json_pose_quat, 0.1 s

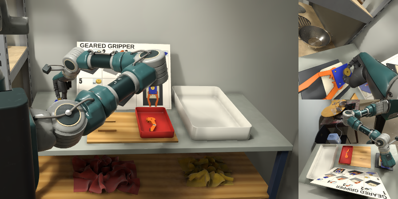R 562 -277 84, 1 -1 -100, 98 19 1, 12, tips 15 28 124, 15 66 125, 7 45 63, -10 42 56, -22 42 51. Base. Camera -683 12 656, 80 -45 -41, -46 -89 7
{"arm": {"position": [0.562, -0.277, 0.084], "rotation": [0.005, 0.638, 0.770, 0.000], "gripper": 0.012, "thumb": [0.015, 0.028, 0.124], "index": [0.015, 0.066, 0.125], "middle": [0.007, 0.045, 0.063], "ring": [-0.010, 0.042, 0.056], "little": [-0.022, 0.042, 0.051]}, "base": [0.000, 0.000, 0.000]}

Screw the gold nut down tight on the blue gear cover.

{"arm": {"position": [0.562, -0.277, 0.083], "rotation": [0.004, 0.781, 0.624, -0.001], "gripper": 0.000, "thumb": [0.016, 0.038, 0.121], "index": [0.017, 0.053, 0.122], "ring": [-0.010, 0.043, 0.056], "little": [-0.022, 0.042, 0.050]}}
